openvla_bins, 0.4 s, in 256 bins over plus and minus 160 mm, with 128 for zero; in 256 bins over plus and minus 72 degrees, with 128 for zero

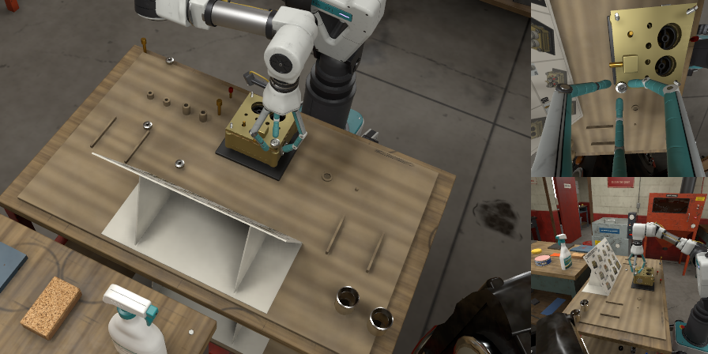R 24 -80 1410, -7 56 83, 86 -39 33, 37, tips 0 -25 199, 22 13 200, -22 13 200. Base. Camera 1250, 7 -56 -83

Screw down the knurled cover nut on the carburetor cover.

128 129 130 129 122 119 54 128 128 128 128 128 128 128 128 128 128 128 128
